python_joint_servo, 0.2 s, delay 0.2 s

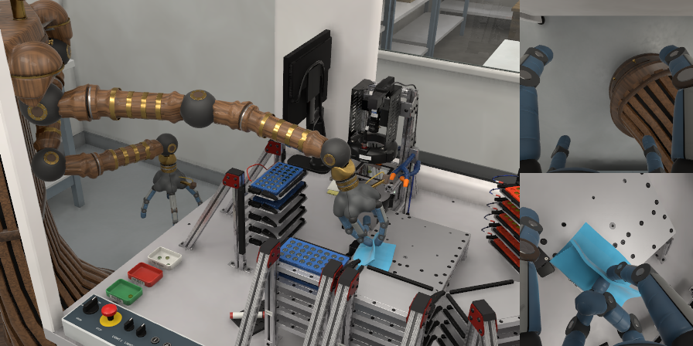R joints 10 90 105 35 82 56 -100, 940 -682 945, 35 -24 -91, -58 -82 0, 81, tips 0 -127 172, 15 0 179, 0 -26 114, -6 0 176. L joints -101 57 113 117 -50 -88 66, 440 13 687, 0 0 -100, 0 -100 0, 195, tips 0 110 179, 110 0 179, 0 -110 179, -110 0 179. Torso joints 295. Camera 320 -1953 1950, 20 85 -49, 97 -23 -1
right.servo_j([0.173, 1.567, 1.834, 0.606, 1.434, 0.984, -1.745])
right.gripper.move(0.081)
right.move_thumb(0.000, -0.127, 0.172)
right.move_index(0.015, 0.000, 0.179)
right.move_middle(0.000, -0.026, 0.114)
right.move_ring(-0.006, 0.000, 0.176)
left.servo_j([-1.763, 0.988, 1.973, 2.048, -0.876, -1.531, 1.151])
left.gripper.move(0.195)
left.move_thumb(0.000, 0.110, 0.179)
left.move_index(0.110, 0.000, 0.179)
left.move_middle(0.000, -0.110, 0.179)
left.move_ring(-0.110, 0.000, 0.179)
torso.move(0.295)

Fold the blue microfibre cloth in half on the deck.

right.servo_j([0.170, 1.564, 1.836, 0.614, 1.441, 0.963, -1.754])
right.move_thumb(0.000, -0.126, 0.172)
right.move_index(0.002, 0.000, 0.172)
right.move_middle(0.000, -0.026, 0.113)
right.move_ring(0.007, 0.000, 0.168)
